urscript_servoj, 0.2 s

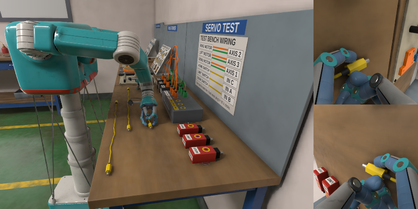R joints 88 19 -113 83 83 -92 34, 436 -202 846, 6 -68 -73, 66 58 -48, 0, tips 0 26 78, 25 0 124, 0 25 124, 16 0 91. L joints 73 53 -105 105 66 -96 35, 382 393 845, -7 68 -73, -75 45 48, 0, tips 0 -26 79, 27 0 123, 0 -26 123, 15 0 92. Torso joints 484. Base. Camera 426 -950 1256, 5 92 -39, 100 -5 0
servoj([1.5314, 0.3330, -1.9772, 1.4416, 1.4443, -1.5982, 0.5854]) # right
rq_move(255) # right
set_thumb([0.000, 0.026, 0.078]) # right
set_index([0.025, 0.000, 0.124]) # right
set_middle([0.000, 0.025, 0.124]) # right
set_ring([0.016, 0.000, 0.091]) # right
servoj([1.2813, 0.9213, -1.8315, 1.8249, 1.1515, -1.6780, 0.6119]) # left
rq_move(255) # left
set_thumb([0.000, -0.026, 0.079]) # left
set_index([0.027, 0.000, 0.123]) # left
set_middle([0.000, -0.026, 0.123]) # left
set_ring([0.015, 0.000, 0.092]) # left
set_torso([0.484])
set_base([0.000, 0.000, 0.0000])

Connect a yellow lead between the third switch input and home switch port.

servoj([1.5274, 0.3294, -1.9782, 1.4332, 1.4422, -1.5965, 0.5824]) # right
set_thumb([0.000, 0.023, 0.084]) # right
set_ring([0.020, 0.000, 0.081]) # right
servoj([1.2804, 0.9200, -1.8317, 1.8239, 1.1506, -1.6774, 0.6123]) # left
set_thumb([0.000, -0.023, 0.085]) # left
set_ring([0.018, 0.000, 0.083]) # left
